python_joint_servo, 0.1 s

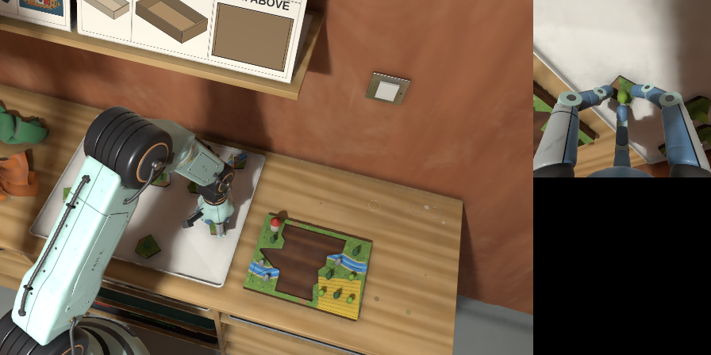R joints 19 42 111 3 24 -50, 436 -151 34, -1 1 -100, 88 48 0, 31, tips 0 -23 146, 20 12 147, -20 11 147. Torso joints 321. Base. Camera -83 -381 1200, 51 10 -85, 27 -96 4
arm.servo_j([0.328, 0.725, 1.932, 0.061, 0.427, -0.879])
arm.gripper.move(0.031)
arm.move_thumb(0.000, -0.023, 0.146)
arm.move_index(0.020, 0.012, 0.147)
arm.move_middle(-0.020, 0.011, 0.147)
torso.move(0.321)
base.move(0.000, 0.000, 0.000)

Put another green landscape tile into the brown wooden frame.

arm.servo_j([0.329, 0.728, 1.933, 0.062, 0.421, -0.880])
arm.move_thumb(0.000, -0.024, 0.146)
arm.move_index(0.020, 0.011, 0.147)
arm.move_middle(-0.020, 0.012, 0.146)
